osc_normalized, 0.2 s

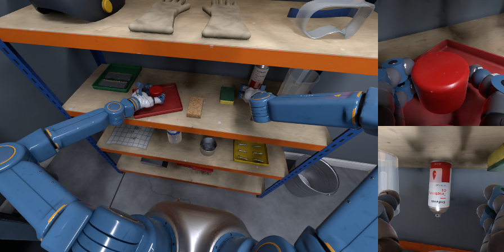R 606 -182 92, 88 -15 -46, 16 99 -1, 101, tips 0 -62 116, 15 61 117, -16 61 118. L 598 269 36, 88 -43 -21, -44 -90 0, 58, tips 0 41 115, 15 -40 117, -16 -40 117. Camera 54 13 533, 60 10 -79, 17 -99 0

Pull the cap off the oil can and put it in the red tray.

[-0.002, -0.001, -0.001, 0.000, 0.000, 0.000, -0.76, 0.000, 0.000, 0.000, 0.000, 0.000, 0.000, 0.000, 0.000, 0.000, 0.003, 0.000, -0.009, 0.000, 0.000, 0.000, 0.21, 0.000, 0.094, 0.025, 0.000, -0.085, 0.019, 0.000, -0.083, 0.018]
